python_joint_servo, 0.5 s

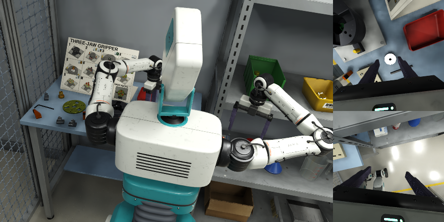R joints 107 72 -83 121 -73 108 -109, 349 -320 182, 0 0 -100, -34 -94 0, 128. L joints 100 17 -109 58 -73 82 -66, 593 147 57, -1 0 -100, 97 -23 -1, 68. Torso joints 345. Base. Camera -704 -26 969, 81 5 -58, 15 -98 12
right.servo_j([1.875, 1.260, -1.446, 2.106, -1.268, 1.878, -1.899])
right.gripper.move(0.128)
left.servo_j([1.738, 0.298, -1.898, 1.005, -1.279, 1.436, -1.148])
left.gripper.move(0.068)
torso.move(0.345)
base.move(0.000, 0.000, 0.000)

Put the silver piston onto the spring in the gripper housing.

right.servo_j([1.874, 1.261, -1.446, 2.106, -1.268, 1.877, -1.900])
left.servo_j([1.701, 0.274, -1.903, 0.977, -1.296, 1.399, -1.149])
